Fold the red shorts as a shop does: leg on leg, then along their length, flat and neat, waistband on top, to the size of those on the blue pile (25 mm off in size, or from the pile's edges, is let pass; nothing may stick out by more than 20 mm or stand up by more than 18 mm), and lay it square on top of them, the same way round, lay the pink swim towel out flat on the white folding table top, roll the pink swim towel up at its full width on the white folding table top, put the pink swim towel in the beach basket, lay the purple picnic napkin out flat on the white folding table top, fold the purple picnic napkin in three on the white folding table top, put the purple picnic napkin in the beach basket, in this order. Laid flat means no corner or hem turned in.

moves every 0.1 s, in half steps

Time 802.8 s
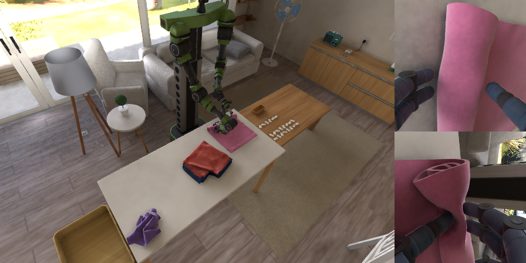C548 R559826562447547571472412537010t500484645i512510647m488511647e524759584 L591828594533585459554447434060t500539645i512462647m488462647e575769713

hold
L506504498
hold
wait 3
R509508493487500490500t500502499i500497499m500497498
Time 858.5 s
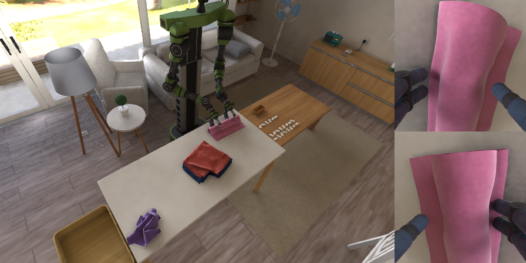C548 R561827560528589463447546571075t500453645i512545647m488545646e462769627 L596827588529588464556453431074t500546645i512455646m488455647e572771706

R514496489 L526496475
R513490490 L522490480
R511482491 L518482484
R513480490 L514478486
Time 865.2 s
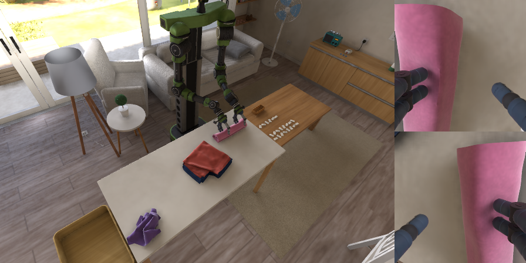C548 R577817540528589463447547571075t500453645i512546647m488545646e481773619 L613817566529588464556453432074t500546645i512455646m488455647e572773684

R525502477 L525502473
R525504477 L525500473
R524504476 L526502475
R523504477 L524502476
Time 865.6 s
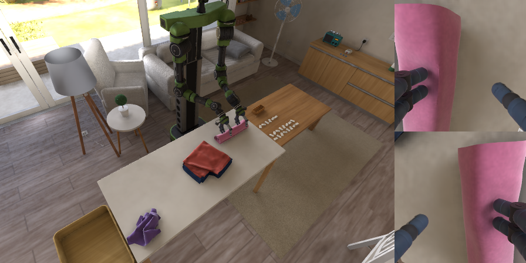C548 R580817536528589463447546571075t500453645i512546647m488545646e486773617 L617817562529589464556453431074t500546645i512455646m488455647e573773680

R518502484 L519502482
hold
hold
hold
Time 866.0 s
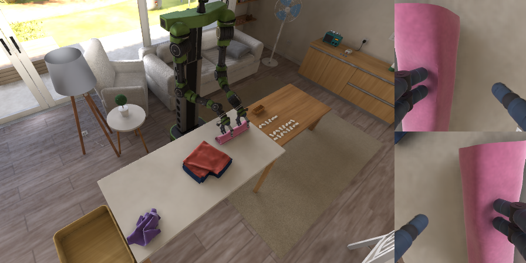C548 R582817534528589463447547571075t500453645i512546647m488545646e488773615 L618817559529588464556453431074t500546645i512455646m488455647e574772677

L503504500
R506506501
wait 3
R499480506504500505500t500496500i500504500m500504500 L499480506502500503500
R499458511508500507500t500488500i500512500m500512500 L500458513508500507500
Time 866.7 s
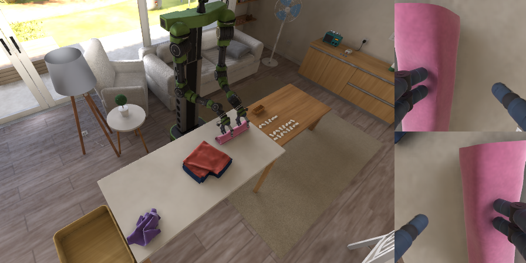C548 R582816534528589463447546571076t500453645i512546647m488546646e488773615 L618816560529589464556454431074t500546645i512455646m488455647e574773677

R504452518512500509500t500483500i500516500m500517500 L512452534510498510500
R511462524513502510500 L527466557513496510500
R519474528513502510500 L544480575513494513500
R522478528513502510500i500503500 L552488582513492513500
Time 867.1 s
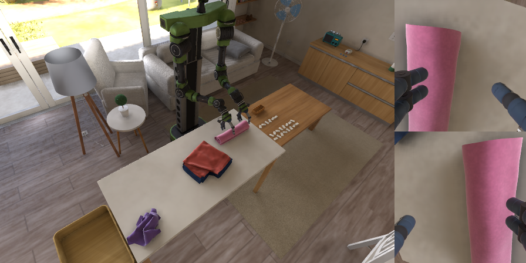C548 R583809537524592469445539574108t500437645i512562647m488562647e490773614 L621809567525592470560461430074t500546645i512455646m488455647e574773680

R524478527513502510500 L553490583511492511500
R524478527513502510500 L551492584513492510500
R523480525513502510500 L550492586513492510500
R524480527513502510500 L551492584513492510500
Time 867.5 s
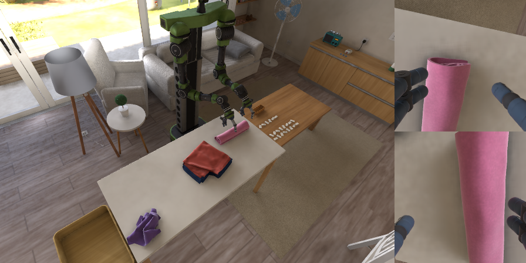C548 R586805541519595475444531577110t500436645i512563647m488563647e495772612 L629807581520595477565469431074t500546645i512455646m488455647e572773685

R524480527513502510500 L551492584513492510500
R524480527513502510500 L551492584511492511500
R524480527513502510500 L551490584511492511500
R524482524513502510500 L549490581511492511500
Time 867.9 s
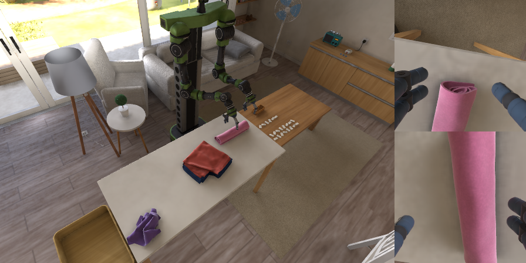C548 R589801546513597482444523580110t500436645i512563647m488563647e500772610 L636805595515597483570478432074t500546645i512455646m488455647e571773688

R516488518 L536494558
L522498534
R505500503 L510502513
hold
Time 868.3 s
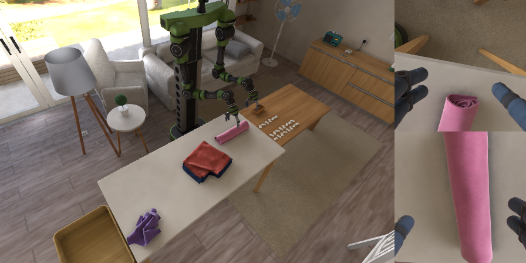C548 R591799548510598486444518581110t500436645i512563647m488563647e503771608 L640804602512598487572482433074t500546645i512455646m488455647e570773688

hold
hold
hold
hold
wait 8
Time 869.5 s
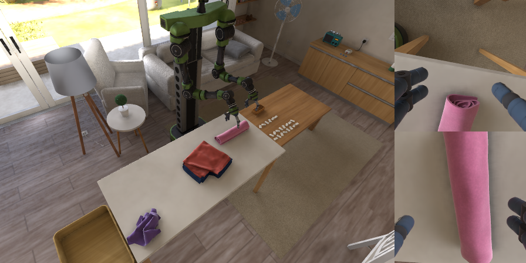C548 R591799548510598486444518581110t500436645i512563647m488563647e503771608 L640804602513598487572482433074t500546645i512455646m488455647e570773688

R515538506509498505500t500499500i500501500m500501500
R526572513517498512500
R535600518524496517500
R535608518524496517500
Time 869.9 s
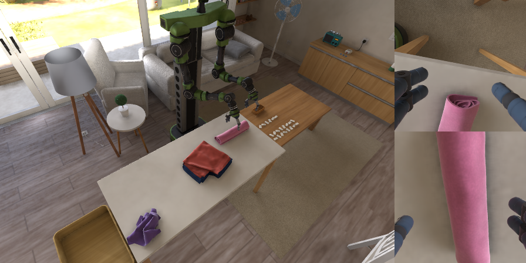C548 R593807550505600493442509581111t500435645i512564647m488563647e507770607 L640804602513598487572482433074t500546645i512455646m488455647e570773688

R527596515517496512500
R516584508
R507572502
R503568500
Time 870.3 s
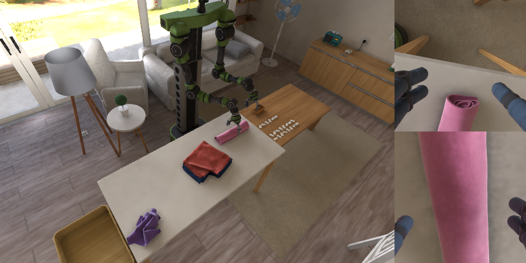C548 R596821552500600500440500580112t500435645i512564647m488564647e511769605 L640804602513598487572482433074t500546645i512455646m488455647e570773688

R503564500
R503562500
R504546499
hold
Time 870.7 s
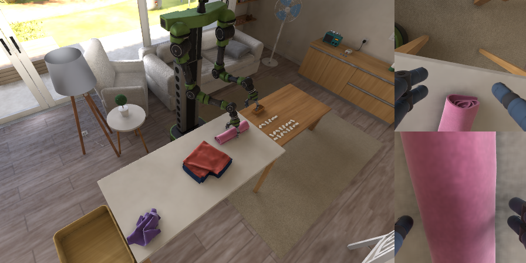C548 R596831552500600500440500580112t500435645i512564647m488564647e511769605 L640804602513598487572482433074t500546645i512455646m488455647e570773688

hold
hold
hold
Rt500509500i500492500m500491500
Rt500513500i500489500m500488500
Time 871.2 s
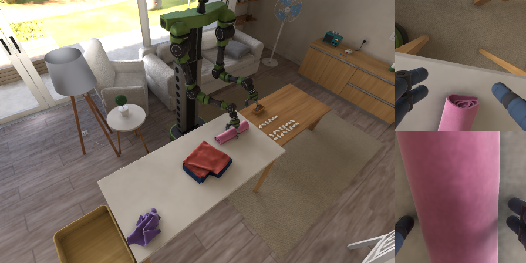C548 R596832552500600500440500580104t500439645i512560647m488560647e511769605 L640804602513598487572482433074t500546645i512455646m488455647e570773688

Rt500512500i500489500m500488500
Rt500512500i500489500m500488500
Rt500512500i500489500m500488500
Rt500512500i500489500m500488500
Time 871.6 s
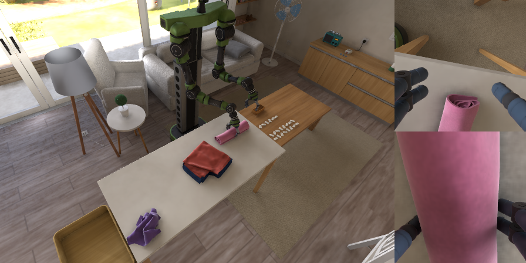C548 R596832552500600500440500580075t500454645i512547647m488545647e511769605 L640804602513598487572482433074t500546645i512455646m488455647e570773688

R503504500t500512500i500488500m500488500
Rt500512500i500488500m500488500
Rt500512500i500488500m500488500
Rt500512500i500488500m500488500
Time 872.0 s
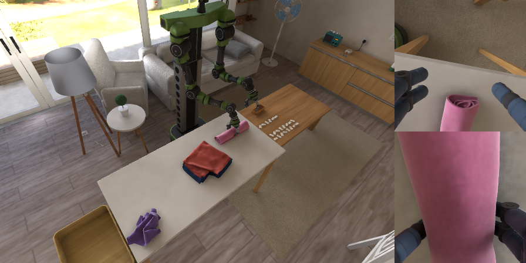C548 R596832552501600500440500580049t500467646i512534647m488532647e511769605 L640804602513598487572482433074t500546645i512455646m488455647e570773688

Rt500511500i500488500m500489500
Rt500502500i500498500m500498500
Rt500506499i500495499m500496499
Rt500507498i500495498m500495498
Rm500494499
